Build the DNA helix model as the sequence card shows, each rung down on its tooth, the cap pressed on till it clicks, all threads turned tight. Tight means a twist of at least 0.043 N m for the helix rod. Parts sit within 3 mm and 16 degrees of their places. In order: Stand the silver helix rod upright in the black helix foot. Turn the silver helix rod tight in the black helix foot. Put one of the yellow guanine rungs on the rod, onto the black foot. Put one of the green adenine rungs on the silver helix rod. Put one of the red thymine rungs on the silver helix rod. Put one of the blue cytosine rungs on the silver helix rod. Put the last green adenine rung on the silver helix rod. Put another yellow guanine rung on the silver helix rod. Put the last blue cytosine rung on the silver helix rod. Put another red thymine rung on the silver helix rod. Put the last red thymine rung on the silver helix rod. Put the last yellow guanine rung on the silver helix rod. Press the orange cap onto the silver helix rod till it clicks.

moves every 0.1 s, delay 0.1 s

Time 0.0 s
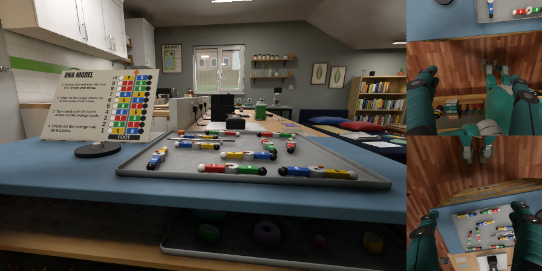C512 R527459290499600500403500525126t500425646i512574647m488574647e592436272 L443466301500600501597500475126t500575645i512426647m488426647e380444283 E515513

hold
R500496499 L500496499e500496499
R499487498501500500500e499487496 L499487498501500500500e499488496
R499477497e498478492 L499478498e499479495
R500475498501500500500e497475490 L500476498501500500500e500476495
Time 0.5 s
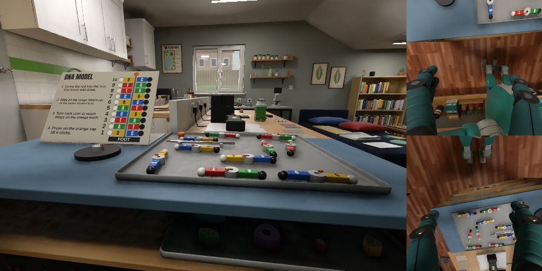C513 R527457289500600501403499525126t500425646i512574647m488574647e591435271 L442464300500600502597500475126t500575645i512426647m488426647e380443282 E515513

R500480500e498478490 L501480500e500478495
R501490503499500500500e498487494 L501489502499500500500e500484497
R501499504498500500500 L501498504498500500500e501495501
R501503503 L500503503
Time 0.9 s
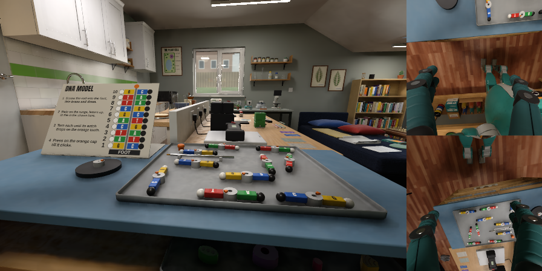C513 R531456284500600500403500524126t500425646i512574647m488574647e594433263 L446462296500600501597500476126t500575645i512426647m488426647e384440275 E515513

hold
hold
hold
hold
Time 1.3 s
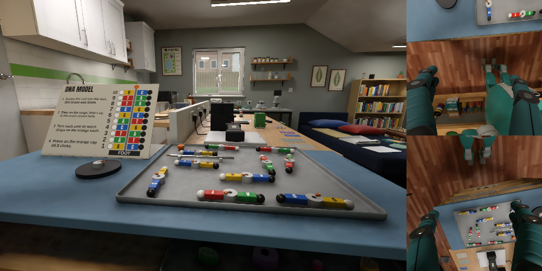C513 R531458285500600500403500524126t500425646i512574647m488574647e594434263 L446464296500600500597500476126t500575645i512426647m488426647e384441276 E515513

B504503505
B511509515
B519517526
R497501504 B525523536
